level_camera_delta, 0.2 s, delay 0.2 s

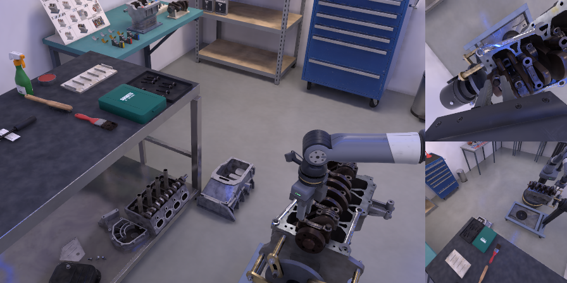R 264 835 808, 0 100 0, 66 0 75, 22. Base. Camera 1864, 1 60 80, 100 -2 0

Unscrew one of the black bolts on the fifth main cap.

R500500500500600500500 B500500500
